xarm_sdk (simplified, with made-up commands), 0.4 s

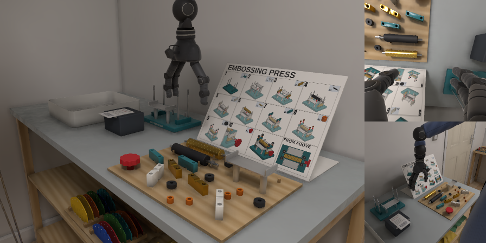R 722 -202 177, 5 1 -100, -9 100 0, 127, tips 0 -76 177, 15 74 179, -15 74 179. Base. Camera 107 -975 389, 58 76 -29, 79 -61 0
arm.set_servo_cartesian([722.1, -202.2, 177.4, 179.8, 2.7, -174.9])
arm.set_gripper_position(711)
arm.move_thumb(0.0, -75.6, 176.9)
arm.move_index(15.2, 74.2, 178.5)
arm.move_middle(-15.2, 74.2, 178.5)
base.move(0.0, 0.0, 0.0)

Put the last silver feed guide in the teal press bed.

arm.set_servo_cartesian([705.5, -297.0, 170.6, 180.1, -0.9, -174.9])
arm.set_gripper_position(712)
arm.move_thumb(0.0, -76.1, 176.1)
arm.move_index(15.2, 74.5, 178.5)
arm.move_middle(-15.2, 74.5, 178.5)
